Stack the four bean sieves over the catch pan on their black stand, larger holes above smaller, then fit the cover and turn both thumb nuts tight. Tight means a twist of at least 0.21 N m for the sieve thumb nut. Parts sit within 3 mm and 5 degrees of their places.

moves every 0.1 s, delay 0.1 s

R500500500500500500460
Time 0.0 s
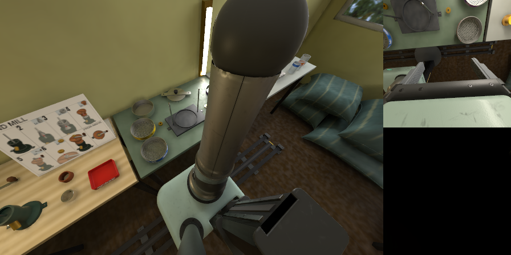C557 R543590379498600499583503556110e516518293

R494503501500501500460
R485508503500502500460
R473514505500505500460
R462519506500509500467
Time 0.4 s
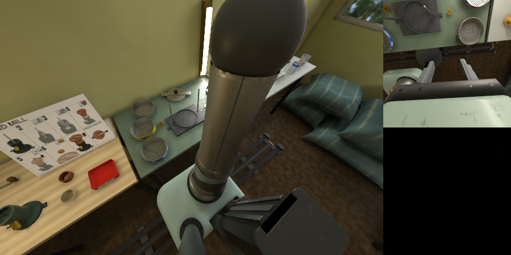C557 R537593380498600499585503553030e515518293

R455523507500511500500
R452525507500512500500
R452526507500513501500
R452526507500513501500
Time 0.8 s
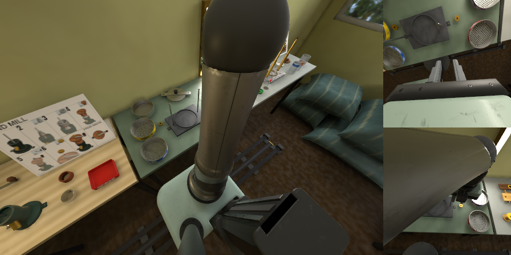C557 R519603383498600499592502539026e512518295

R452525507500512500500
R451525506500512500500
R451524506501513500500
R450524507501513500500
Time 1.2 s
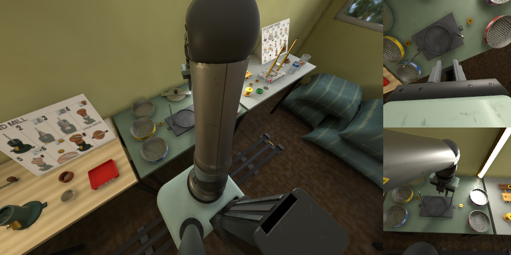C557 R498614386498600500598502520026e507520302

R450525508500512501500
R451526509500512501500
R452526509500512500500
R450526509501512500500
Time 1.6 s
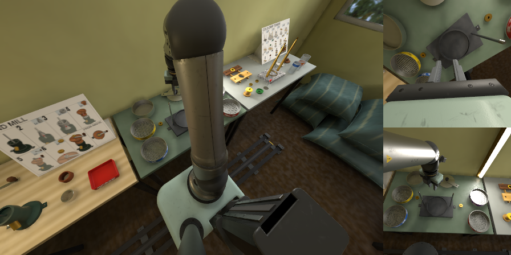C557 R474627390498600500600502499026e496526314

R452527509501513501500
R454528508500513501500
R455530507500512500500
R455533506501512500500
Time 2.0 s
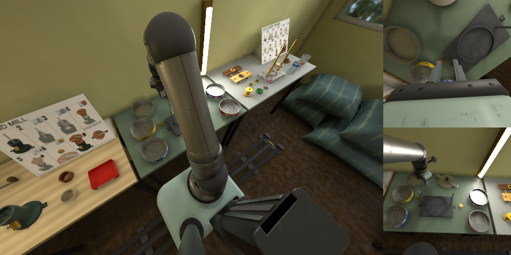C557 R456637393498600501598502482026e487531321

R456536506501512501500
R459538508500512501500
R464536508500511500500
R470532506500510500500
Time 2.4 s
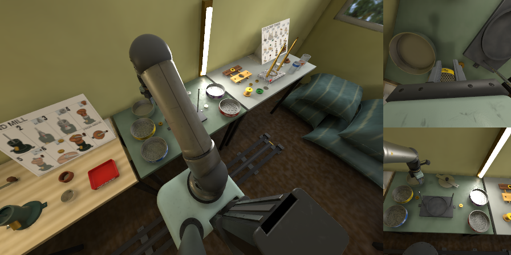C557 R437653396498600501593502464026e473543329

R477525503501507501500
R485517502501503501500
R492508501
R497504500500500500500
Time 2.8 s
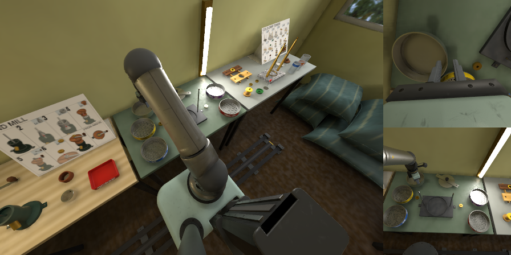C557 R428663397498600502590503456026e464553333

hold
hold
R501501500
R502509499
R502518499
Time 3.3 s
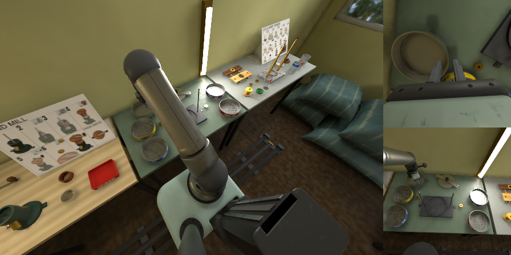C557 R428664397498600502590503456026e463554334

R501523499
R501523500
R500517501
R500511501
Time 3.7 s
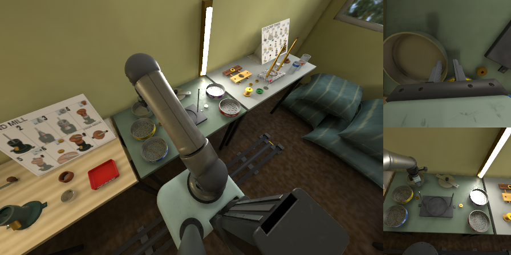C557 R428673397498600502590503456026e462558336

R500505500
hold
hold
R500500500500500500474
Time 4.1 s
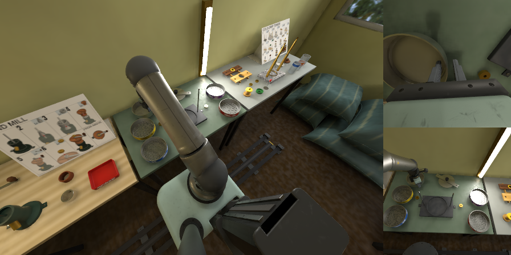C557 R428676397498600502590503456026e461559337

hold
hold
hold
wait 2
R503491500
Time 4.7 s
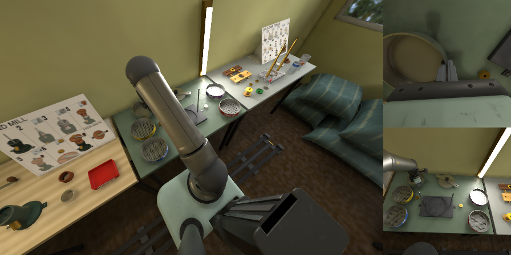C557 R428676397498600502590503456003e461559337

R508481499500501500500
R520472499500504501500
R532469499500506501500
R542470498500507500500
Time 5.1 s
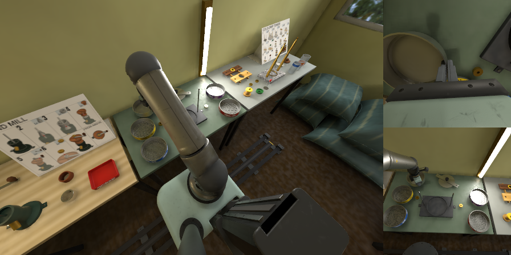C557 R433669397498600502589502454003e465554335

R546472498500507500500
R549473498500507501500
R550473497500507501500
R549473496500508500500
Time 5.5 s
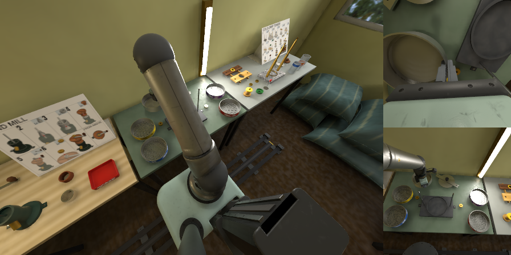C557 R456655395498600502583503444003e479539328

R549473496501508500500
R549474494501507500500
R548475492500507500500
R545477486500507500500
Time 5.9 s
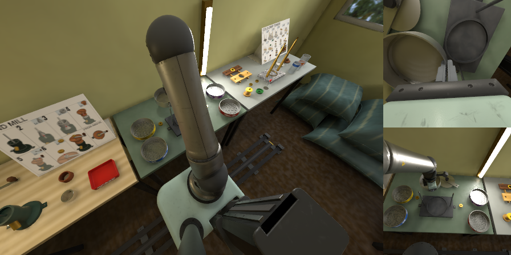C557 R475645393499600503577503436003e487532323

R543479479500507500500
R535486472500507500500
R527496469500506500500
R519511470500506500500
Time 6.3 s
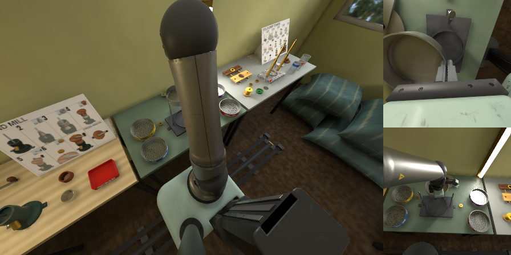C557 R494637382499600502568502427003e499524310

R513525474500506501500
R507539480500506501500
R503547485501506500500
R501546490501506500500
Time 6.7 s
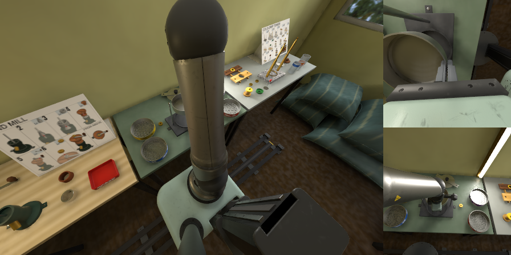C557 R499647373499600502562502422003e499524311

R500539494500505500500
R500528497
R500518498
R500508499501500501500
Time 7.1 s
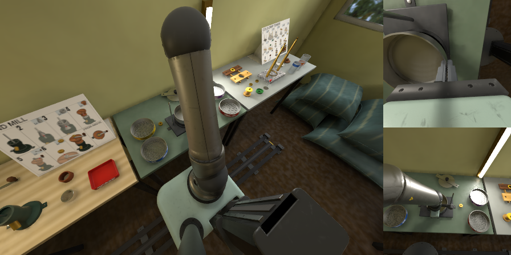C557 R500665369500600502557501418003e495531323

hold
R500499500
hold
R500499500501500501500
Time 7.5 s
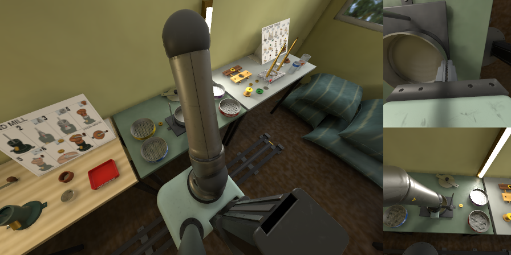C557 R500667369499600502557502418003e495532325

R500500501
R500502501502500500500
R499504501
R500504499
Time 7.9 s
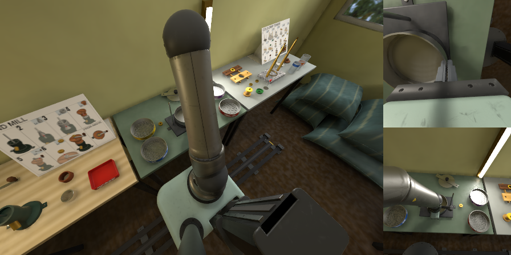C557 R500669369499600503556503418003e495532325

R500504500
R500504500
R500505500
R500504500
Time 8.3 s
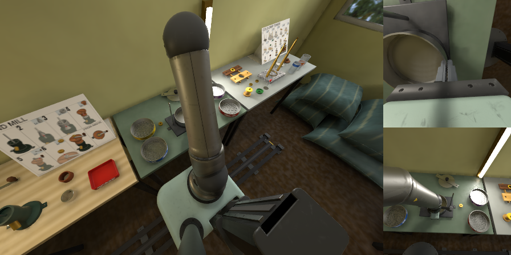C557 R500671369500600503557503418003e495533327

hold
R500500500
hold
hold
R500500500500500500523
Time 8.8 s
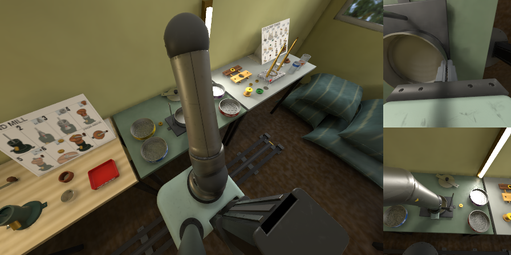C557 R500672369499600503557503418003e495534328

hold
hold
hold
R500499500
R500491501
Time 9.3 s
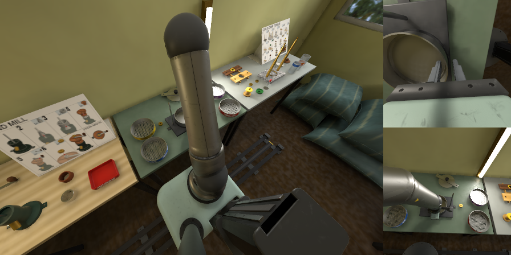C557 R500672369499600503557503418026e495534328

R501480501499500500500
R503466503499502500500
R505456505500504500500
R506450506500505500500
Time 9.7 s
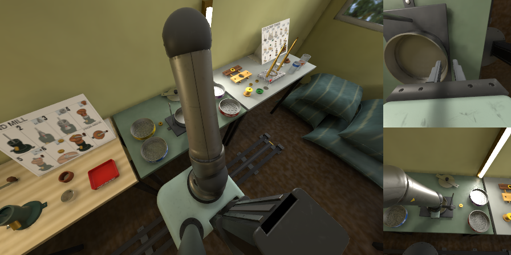C557 R501660370499600503555503416026e496527317

R507447508500506500500
R508446512500507500500
R510447514499507500500
R514451517499507500500
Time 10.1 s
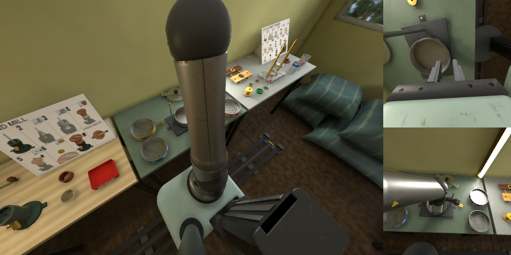C557 R504637374499600503547503412026e502521304

R517457522500507500500
R521468528500506500500
R524481533500506499500
R528499536500506499500
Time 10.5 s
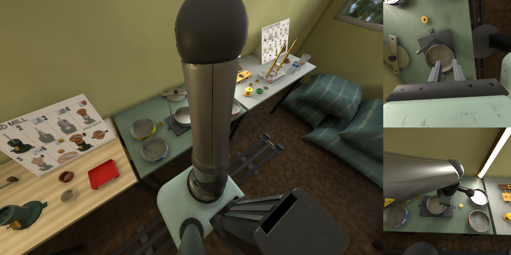C557 R511621383499600503539503408026e504521303

R530513538500506500500
R529523539500507500500
R528529537500507500500
R528533536500507500500
